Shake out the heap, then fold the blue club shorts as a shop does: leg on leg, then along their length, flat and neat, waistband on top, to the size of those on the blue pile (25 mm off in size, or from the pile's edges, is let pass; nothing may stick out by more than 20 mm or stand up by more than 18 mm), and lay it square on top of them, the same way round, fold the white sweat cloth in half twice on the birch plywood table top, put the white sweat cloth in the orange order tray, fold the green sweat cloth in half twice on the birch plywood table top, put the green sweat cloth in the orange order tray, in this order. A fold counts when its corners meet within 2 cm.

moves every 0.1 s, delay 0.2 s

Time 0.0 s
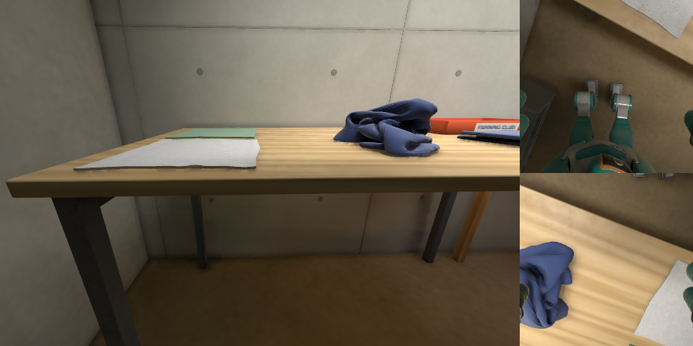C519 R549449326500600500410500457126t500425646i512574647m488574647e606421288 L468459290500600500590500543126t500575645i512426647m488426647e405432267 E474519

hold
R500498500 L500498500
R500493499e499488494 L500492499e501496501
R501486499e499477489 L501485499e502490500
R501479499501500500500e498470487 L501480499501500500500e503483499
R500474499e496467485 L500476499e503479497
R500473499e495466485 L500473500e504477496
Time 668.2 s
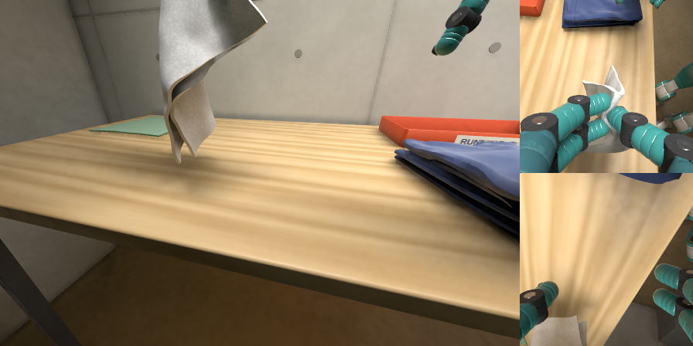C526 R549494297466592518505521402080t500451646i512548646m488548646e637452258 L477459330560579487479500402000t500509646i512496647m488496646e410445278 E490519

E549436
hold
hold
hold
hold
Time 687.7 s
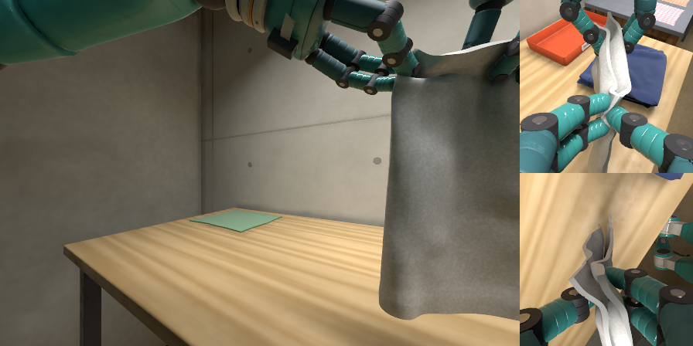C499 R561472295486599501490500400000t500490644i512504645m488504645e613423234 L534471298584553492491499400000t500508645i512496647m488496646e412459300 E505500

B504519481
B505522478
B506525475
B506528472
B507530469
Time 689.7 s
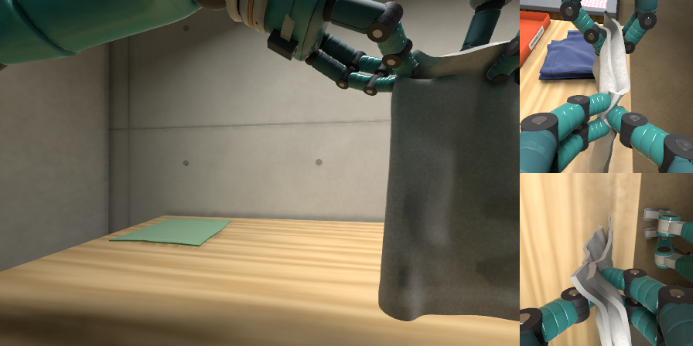C500 R561473298486599501490500401000t500490643i512503645m488504645e612424237 L534472301584553492491499400000t500509646i512496647m488496646e413460305 E505500

B504521479
B504517483
B503513486
B502510490
B501506494
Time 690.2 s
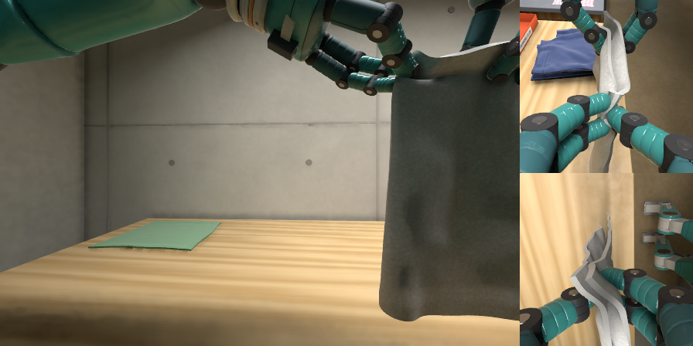C500 R562475300486599501491500400000t500490643i512503645m488504645e614425238 L535474302584553492491499400000t500509646i512496647m488496646e414461305 E505500

hold
hold
L501500500
R500500500
hold
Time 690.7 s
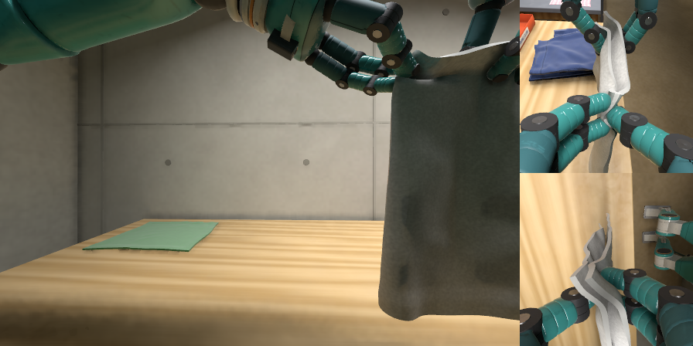C500 R561477297486599501491500400000t500490643i512503645m488504645e613427236 L535476299584553492491500400000t500509646i512496647m488496646e413463302 E505500

hold
E492509
E468533
E436564
E410590
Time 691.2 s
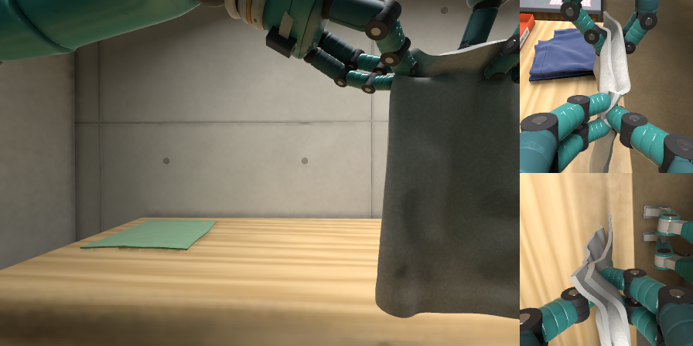C500 R561477297486599501491500400000t500490643i512503645m488504645e612427236 L534475299584553493492500400000t500509646i512496647m488496646e412463302 E503502

E401599
E414586
E444556
hold
hold
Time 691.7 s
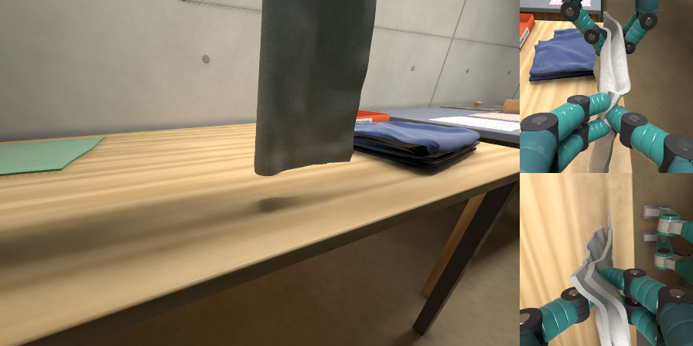C524 R526464317487599495534500406000t500490643i512503645m488504645e599415284 L501463308580553529535500406000t500509646i512496647m488496646e390451259 E477528

hold
hold
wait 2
R502501495 L502501494
R505502489 L505502488
R507505484 L508505484
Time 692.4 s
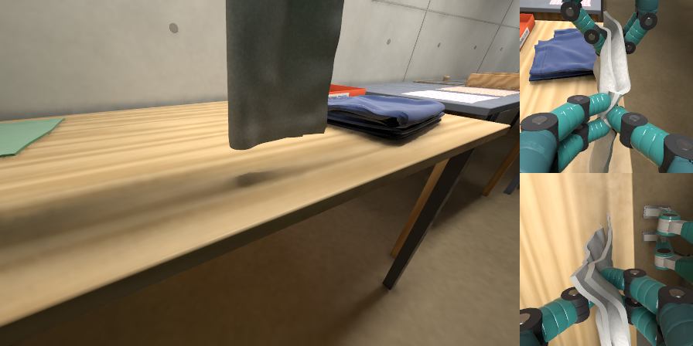C530 R518462319487599494542500409000t500490643i512503645m488504645e594412292 L494461308577553536542499409000t500509646i512496647m488496646e387448250 E475530

R508508481 L509508481
R507511483500500500500 L508511482
R506513486 L506513486
R505517490 L504517489
R504520493 L503520492
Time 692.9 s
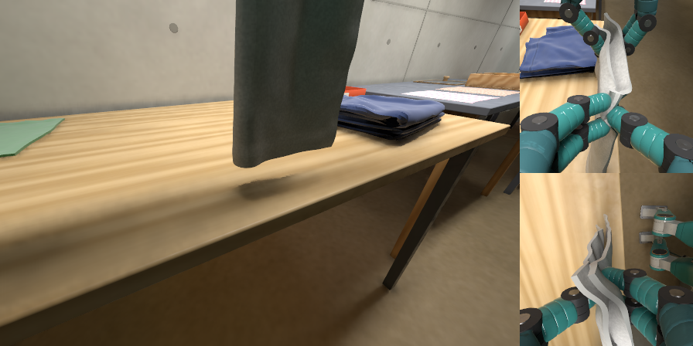C530 R521466311487599494542500409000t500490643i512503645m488504645e600415291 L498464299577553536542500409000t500509646i512496647m488496646e386447249 E475530

R502522497 L502522496
R500521500 L500522500e498509500
R499517502 L498518502
R499512503 L498512503501500500500
R499506503 L499506502
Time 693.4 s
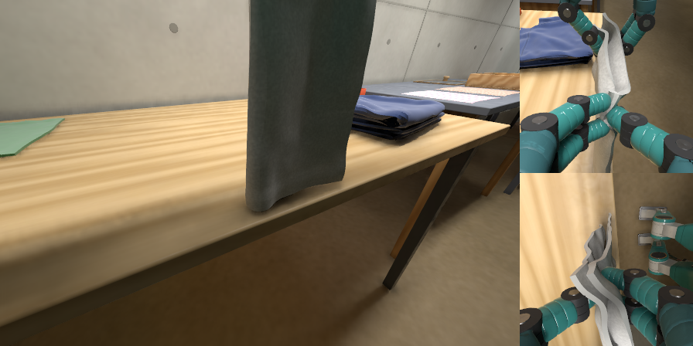C530 R523477308487599494542500409000t500490643i512503645m488504645e602418292 L499475297577553536542499409000t500509646i512496647m488496646e385452248 E475530

hold
hold
L500500500
hold
B503500500
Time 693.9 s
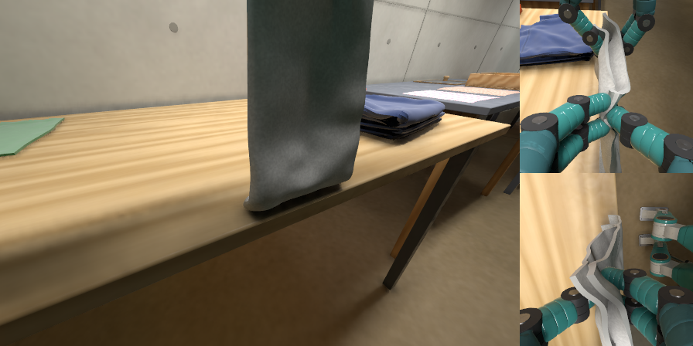C530 R522479309487599494542500409000t500490643i512503645m488504645e602418292 L498477298577553536542500409000t500509646i512496647m488496646e385453249 E475530

B514500500
B529500500
B540500500
B540500500
B531500500
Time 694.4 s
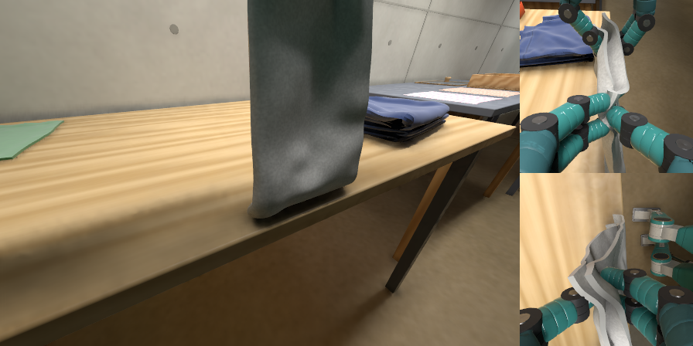C529 R515481315487599494543500410000t500490643i512503645m488504645e593421302 L492480304576553537544501410000t500509646i512496647m488496646e377456256 E475530

B515500500
R502498495
hold
hold
hold
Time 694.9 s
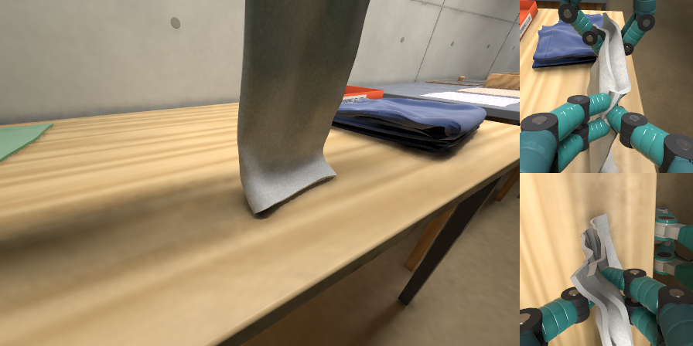C531 R524480309487599494541500409000t500490643i512503645m488504645e603420292 L500479298577553536542500409000t500509646i512496647m488496646e386454249 E475530

hold
hold
hold
hold
hold
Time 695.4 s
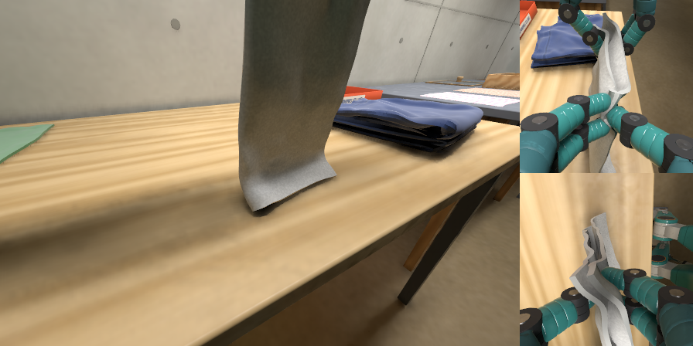C531 R524480310487599494541500409000t500490643i512503645m488504645e603420293 L500479299577553536542500409000t500509646i512496647m488496646e386455250 E475530

hold
hold
hold
hold
hold
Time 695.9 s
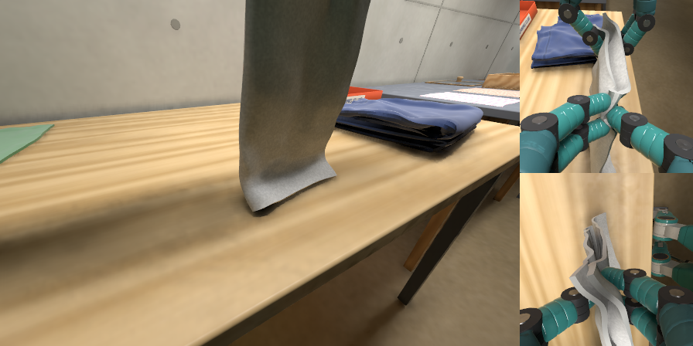C530 R524480310487599494541500409000t500490643i512503645m488504645e603420293 L500479299577553536542500409000t500509646i512496647m488496646e386455250 E475530

hold
hold
hold
hold
R500500500
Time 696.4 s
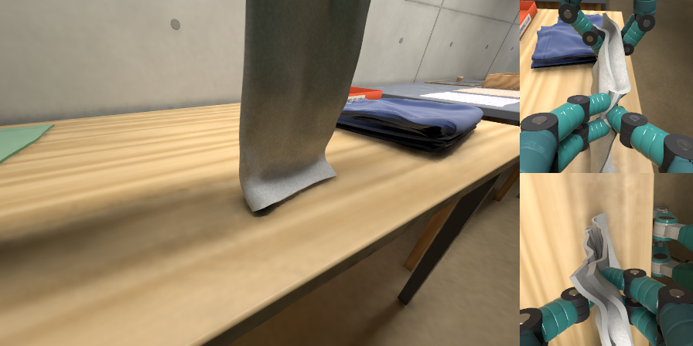C530 R524480310487599494541500409000t500490643i512503645m488504645e603420293 L500479299577553536542500409000t500509646i512496647m488496646e386455250 E475530

hold
hold
hold
hold
hold
hold
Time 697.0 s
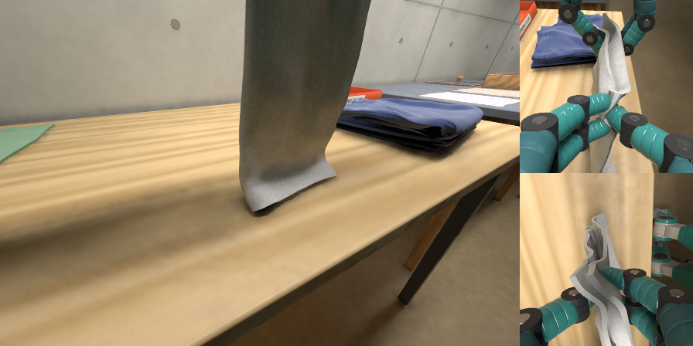C530 R524480310487599494541500409000t500490643i512503645m488504645e603420293 L500479299577553536542500409000t500509646i512496647m488496646e386455250 E475530

hold
R499504502502500501500 L499504502501500501500
R498508504503500502500 L498509505503500502500
R498513507505500502500 L497513508505500503500
R496516509507500502500 L495515510506500504500
R495518511507500503500 L494517511506500505500
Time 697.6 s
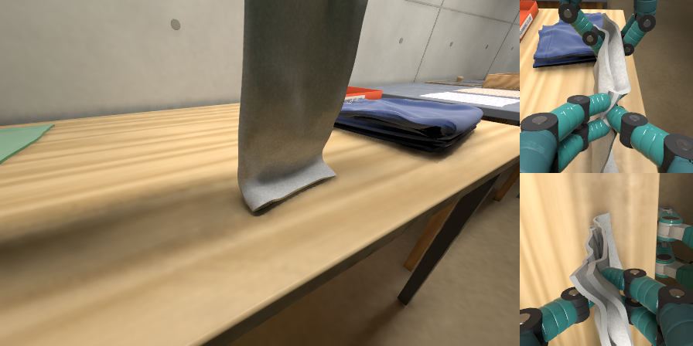C530 R523483311485599497542503409000t500490643i512503645m488504645e603421293 L499482300576553537542504409000t500509646i512496647m488496646e386456251 E475530

R494518513507500503500 L494518513506500505500
R494518515506500503500 L494518514505500504500
R493517515504500502500 L493517515503500503500
R492516516503500502500 L492516516503500503500
R492515516504501502500 L492515516503500503500
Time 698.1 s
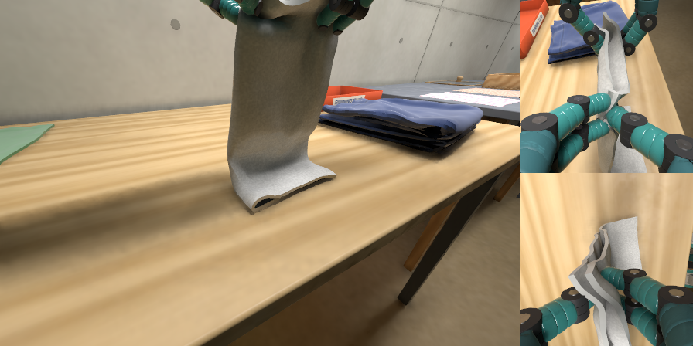C530 R520493318481598509541516410000t500490644i512503645m488504645e601421295 L496491307572555543541516410000t500509645i512496647m488496646e386461251 E475530

R493516516504501502500 L492516516503499503500e502504502
R493516516503500502500 L492516516502499503500
R493516517502500501500 L492515516502500502500
R493516516502500501500 L491516516
R493516516502500501500 L491517516501500501500
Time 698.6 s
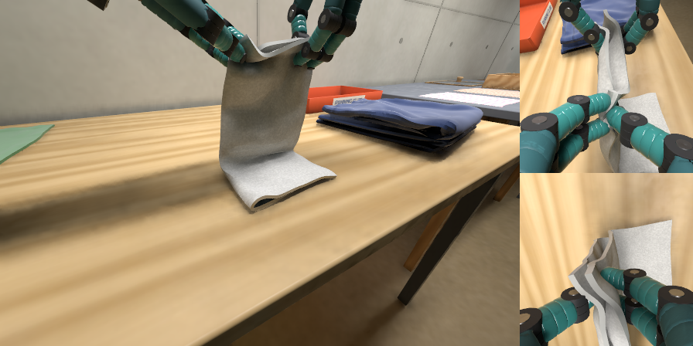C530 R516502327478597514541522411000t500490644i512503645m488504645e595420298 L492500316569556546541523411000t500509645i512496647m488496646e387464253 E475530

R493516516 L492517515501500502500
R493516516502500501500e487506510 L493517516
R493516516e491510511 L493517516501499501500
R494516516e491512512 L492517515
R493516516e491513512 L492516515500500502500
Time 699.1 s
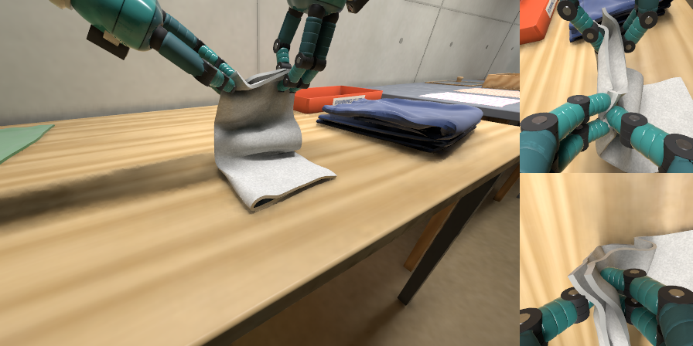C530 R511512337477596517541525412000t500490644i512503645m488504645e587422304 L488510326568557547540525412000t500509645i512496647m488496646e389469254 E475530

R492516516e491514512 L492516516500500502500
R493517516e491515511 L492517516
R493516516e491514510 L493516515500499501500
R493517515e489514510 L492517515499499502500
R492516516 L492515517499499502500
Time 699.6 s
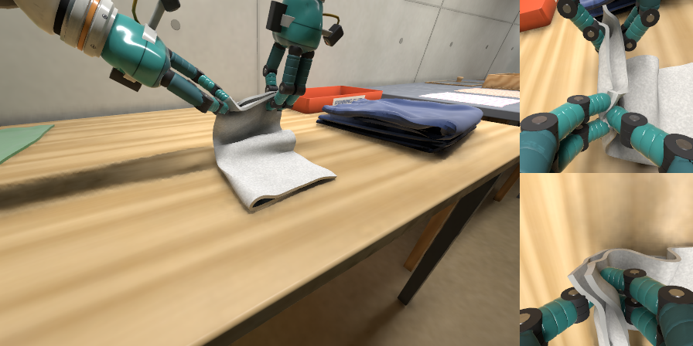C530 R508520345477596517541525412000t500490644i512503645m488504645e582430310 L484518334566558547540526412000t500509645i512496647m488496646e391474256 E475530

R492517516499501500500e488514509 L492517516498499501500
R492515515e493521510 L493514515497500501500
R494513512499500499500e499527510 L494512513497500501500
R496509509e503526508 L496509509498499501500
R498506507499500500500e504521505 L497506506499499501500e502502501
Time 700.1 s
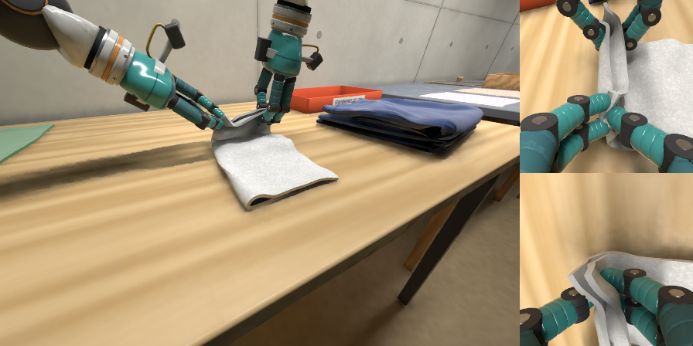C530 R504528353478596516540524412000t500490644i512503645m488504645e577440316 L480526342565561546540523411000t500509645i512496647m488496646e396478259 E475530

Re503512502 L498502504e502499502
R500500502
hold
hold
hold
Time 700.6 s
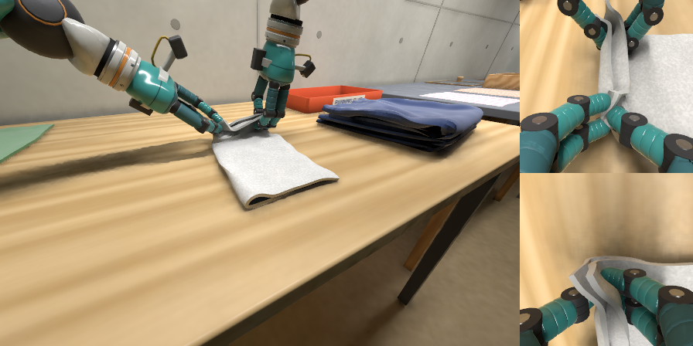C530 R503530356478597514541522411000t500490644i512503645m488504645e578445317 L479528345564563545541523412000t500509645i512496647m488496646e397479260 E475530

R500499500t500521488i500485491m500484491 L499499500t500474484i500522488m500518490
R500497500t500498499i500509501m500508501 L499497500t500499498i500496499m500493500
R500495500t500466504i500534505m500535505 L498494500t500535502i500467502m500467503
R500494501t500457504i500551502m500552502 L497493499t500548501i500450500m500450501
R500494500t500456500i500545500m500545499e499492499 L497493499t500544500i500455499m500455500
R500494500t500476498i500528497e498492499 L497494498t500525497i500471497m500472497
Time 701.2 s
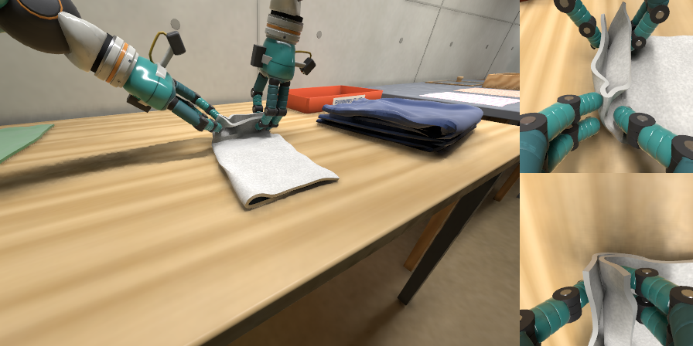C530 R503529356478597514541522411051t500464648i512531650m488532650e578445317 L478526345563563545541523412048t500535648i512470650m488470649e396478260 E475530

R499493500t500490498i500512498e499495498 L496494498t500509498
R500494499e499496499 L495495497t500503499i500495499
R500495499i500501499m500501500e501497499 L496495498
R500496499 L497496498
hold
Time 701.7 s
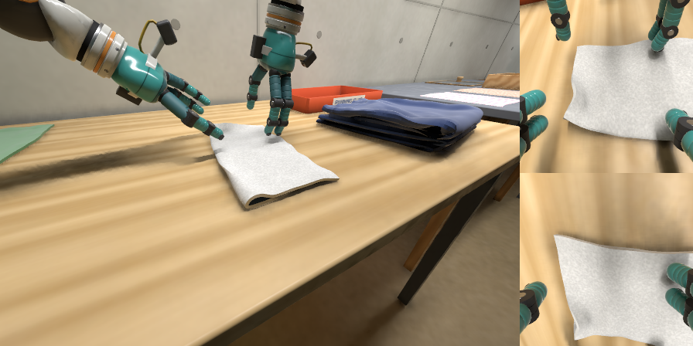C530 R503525355478597514541522411100t500441646i512558647m488558646e578442316 L476523344563563545541523412100t500559646i512442647m488442647e394476258 E475530

L499500500
hold
hold
R501492500 L497494497
R503484500 L494487495
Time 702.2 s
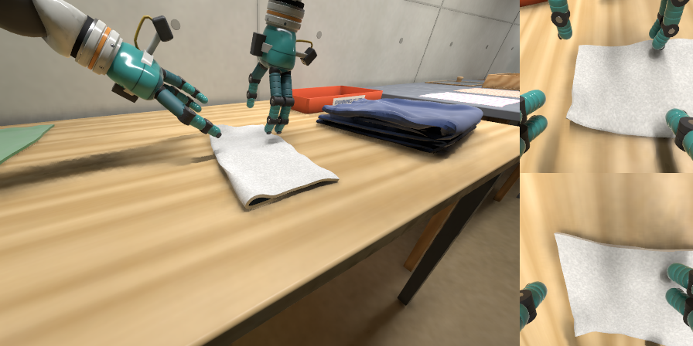C530 R503525355478597514541522411100t500441646i512558646m488558647e578442316 L476523343563563545541523412100t500559645i512442647m488442647e394476258 E475530

R505477498 L490480491
R507474495499500499500 L488477487
R508473492499499498500 L488475485498501502500
R510476490499498498500 L488478484495502504500
R513479487498498498500 L489480483492503505500
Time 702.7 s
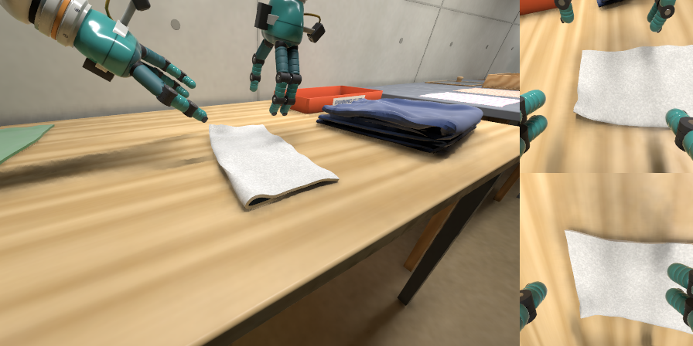C530 R506513353479597514541521411100t500441646i512558646m488558647e582437313 L470513338563564544540522411100t500559645i512442647m488442647e388469253 E475530

R516480483498498498500e518496492 L491481480490504507500
R518481479498498498500 L491482478489505508500e499474498
R520484476498498498500 L492483475489505509500
R521486473498498498500 L493484472489505509500
R522489472498498498500 L494488471488505508500
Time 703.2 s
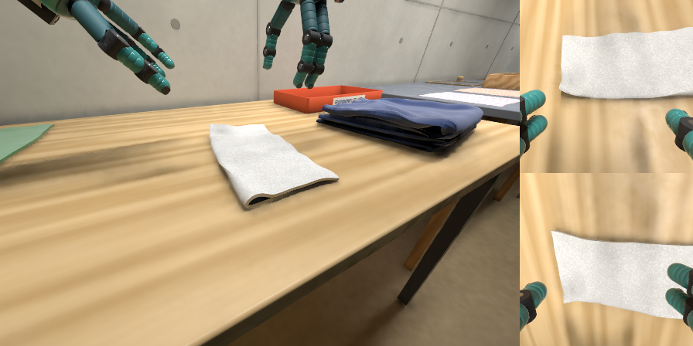C530 R515502343482598510545517413100t500441646i512558646m488558647e593433308 L465503326556578528532511406100t500559645i512442647m488442647e386457251 E475530

R519492476498499498500 L495490477490504507500
R515496482498499499500 L497494483493503505500
R508499490 L499498490
hold
hold
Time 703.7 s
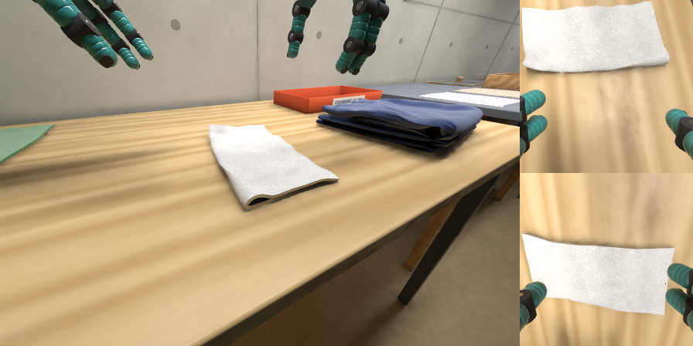C530 R523499332484598507548514413100t500441646i512558646m488558647e603433302 L462499315548587513525500403100t500559645i512442647m488442647e386451250 E475530

hold
L499500500500503502500t500489500i500507500m500509500
L497499499501507503500t500485500i500511500m500512500
L495499498501511504500i500511500m500512500
L493499497501514505500t500495500i500511500m500512500
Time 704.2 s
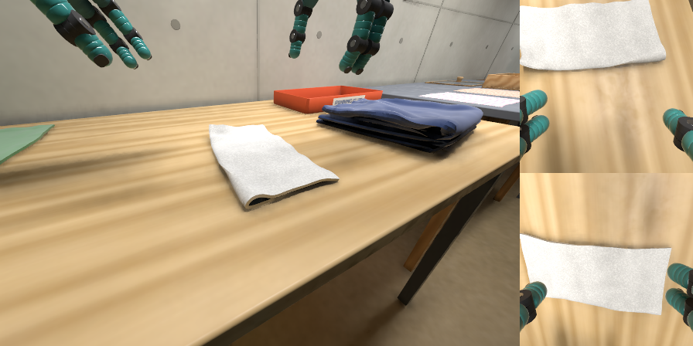C530 R523499332484598507548514413100t500441646i512558646m488558647e602433302 L462499314547588511520501402085t500550646i512448647m488449647e387451250 E475530

L493498497502516506500t500498500i500511500m500505500
L493499497502517507500t500498500i500504500m500505500
L492500497502518507500t500494500i500505500m500504500e505496505
L491499497502518507500t500501500m500505500e505493504
L492499497502517507500t500488498i500514498m500514498
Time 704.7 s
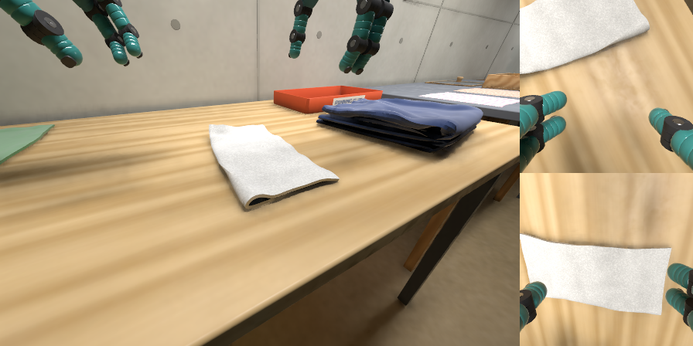C530 R523499332484598507548514413100t500441646i512558646m488558647e602433302 L457498312539592501490505401067t500543646i512459647m488459647e389450253 E475530

L492499496502517507500t500497500i500502500m500502500
L492500496502518506500t500486498i500508499m500507499
L492499497502518506500t500503501i500494501m500494501
L492500496502517507500i500495500
L492500496502517507500
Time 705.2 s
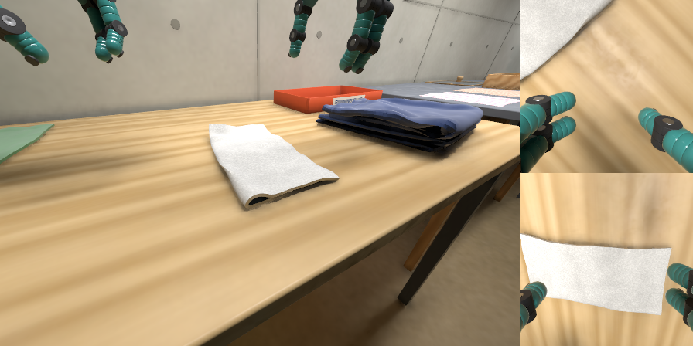C530 R523499332484598507548514413100t500441646i512558646m488558647e602433302 L453498310527596494457506410048t500533645i512468646m488467646e391448255 E475530

L493500495502518507500
L493499496502518507500
L493499496502518507500
L492500497502517507500e503493501
L492500496502517507500
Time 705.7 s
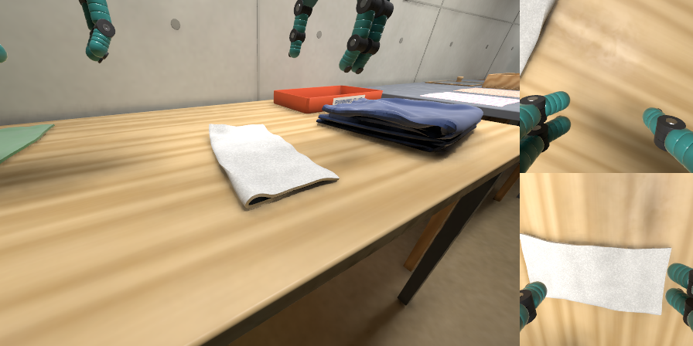C530 R523499332484598507548514413100t500441646i512558646m488558647e602433302 L448497308510599492427502432060t500539646i512462646m488462647e393446256 E475530

L491500496502517507500
L492500497502517506500
L492500497502518506500
L492500496502518506500
L492500496502518505500
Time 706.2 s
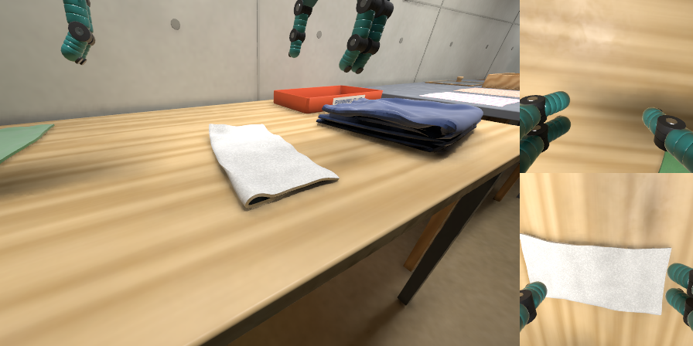C530 R523499332484598507548514413100t500441646i512558646m488558647e602433302 L443498306497600495410495456060t500539646i512462646m488462647e393444256 E475530

L492500496502518502500
L492500496502518500500
L491500497502518499500e490498488
L491501497502519499500e491499489
L491501497502519499500
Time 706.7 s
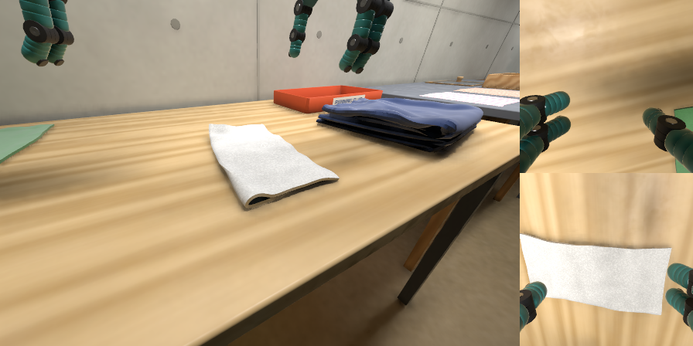C530 R523499332484598507548514413100t500441646i512558646m488558647e602433302 L439497305492600501401493489060t500539646i512462646m488462647e390444252 E475530

L491502497501519499500
L491501497501519498500
L491501497501518498500
L491502497502518499500
L491502498502519499500
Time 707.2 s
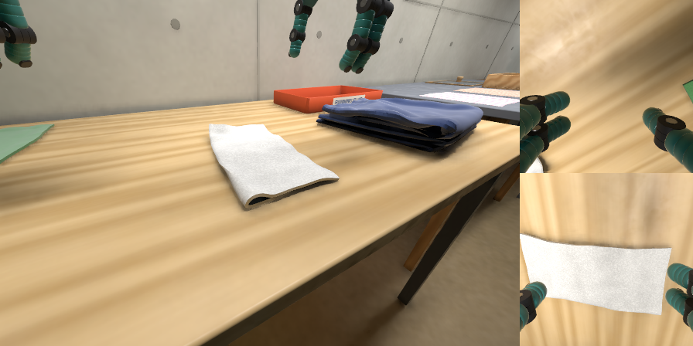C530 R523499332484598507548514413100t500441646i512558646m488558647e602433302 L433498303497600506404495527060t500539646i512462646m488462647e384446246 E475530

L491502498501519499500
L490501498501518499500
L490502498502519499500
L491502498502519499500e493501488
L491503498502519499500
